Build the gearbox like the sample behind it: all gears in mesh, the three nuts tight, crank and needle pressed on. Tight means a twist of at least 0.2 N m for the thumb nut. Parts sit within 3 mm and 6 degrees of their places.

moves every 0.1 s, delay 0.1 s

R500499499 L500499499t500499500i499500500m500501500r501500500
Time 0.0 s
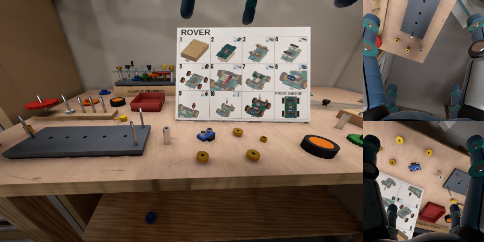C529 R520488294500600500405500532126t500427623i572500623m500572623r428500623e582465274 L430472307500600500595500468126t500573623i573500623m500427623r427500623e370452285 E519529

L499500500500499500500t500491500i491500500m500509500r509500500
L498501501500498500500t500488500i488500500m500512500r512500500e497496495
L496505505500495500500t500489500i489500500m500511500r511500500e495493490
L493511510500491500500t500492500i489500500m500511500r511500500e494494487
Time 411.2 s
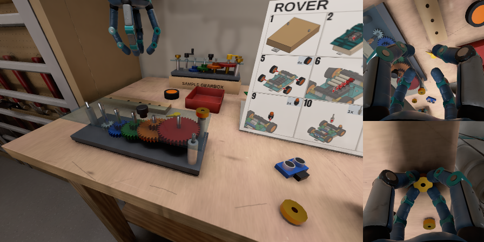C532 R561545261500600500407500464018t500484623i515500623m500516623r483500623e625488227 L474505337499600500493500600036t500525623i524500623m500475623r475500623e403460324 E526533

hold
Rr522500487
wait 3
R499497500
R499494499
R499490499500499500500
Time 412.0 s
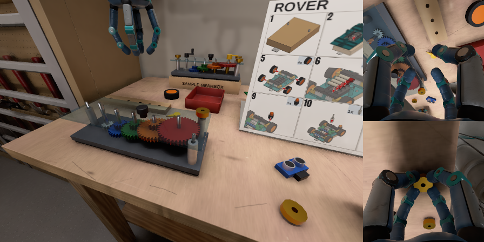C532 R560544261500600500407500464018t500484623i515500623m500516623r483500622e625488227 L474505337499600500493500600036t500525623i524500623m500475623r475500623e403460324 E526533

R497485501500497500500
R495481503500495500500
R492478507500491500500
R489476511500488500500
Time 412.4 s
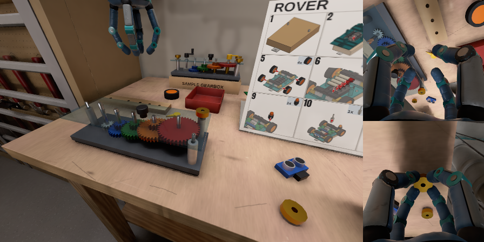C532 R559538262500600500409499458018t500484623i515500623m500516623r483500622e624485229 L474505337499600500493500600036t500525623i524500623m500475623r475500623e403460324 E526533

R486475513500485500500
R484476513500483500500
R483479512500483500500
R482483511500483500500
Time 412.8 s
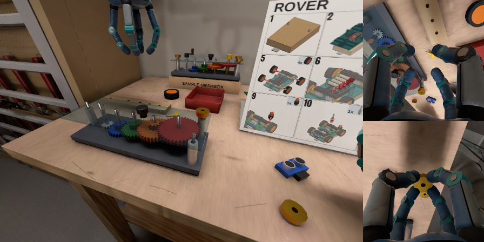C532 R553528268500600499421499439018t500484623i515500623m500516623r483500622e620479237 L474505337499600500493500600036t500525623i524500623m500475623r475500623e403460324 E526533

R480488510500482500500
R479491508501482500500
R478494507501482500500
R478495507500482500500
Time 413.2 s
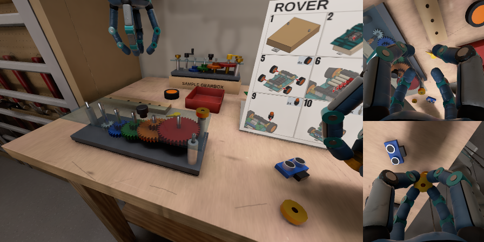C532 R544524272500600500441500420018t500484623i515500623m500516623r483500622e613476246 L474505337499600500493500600036t500525623i524500623m500475623r475500623e403460323 E526533

R479496508500482500500
R479496509500482501500
R479496508500482501500
R479496507501483500500
